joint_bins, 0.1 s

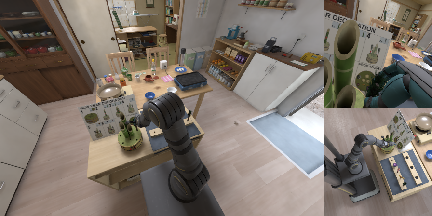R joints -17 27 0 123 20 -16 24, 513 146 199, 17 40 -90, 94 -34 2, 31, tips 13 16 105, 18 60 106, 3 60 106. Torso joints 596. Base. Camera 14 130 847, 63 -25 -73, -36 -93 0

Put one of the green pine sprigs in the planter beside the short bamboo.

129 130 129 128 127 127 129 53 128 128 128 128 128 128 128 128 128 128 128 128 128
